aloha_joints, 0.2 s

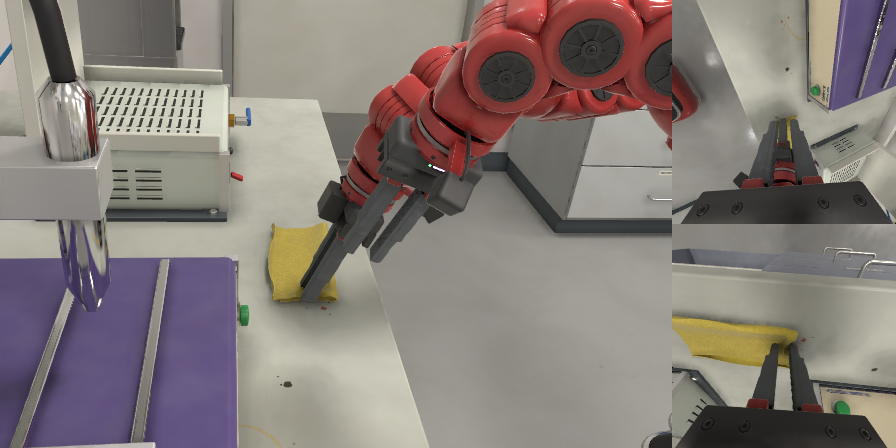R joints 10 16 -22 12 -38 -27 20, 719 -11 15, 38 -6 -92, 4 100 -5, 14. L joints -22 15 29 20 65 -35 -78, 685 108 148, 32 -30 -90, 94 -5 35, 17. Torso joints 743. Camera 816 655 483, -15 -86 -49, -99 13 8
[-0.390, 0.260, 0.504, 0.352, 1.128, -0.617, -1.356, 0.21, 0.174, 0.285, -0.380, 0.202, -0.669, -0.478, 0.357, 0.18, 0.743]

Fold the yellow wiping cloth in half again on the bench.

[-0.391, 0.261, 0.504, 0.351, 1.126, -0.617, -1.358, 0.21, 0.174, 0.287, -0.377, 0.196, -0.660, -0.474, 0.366, 0.00, 0.743]
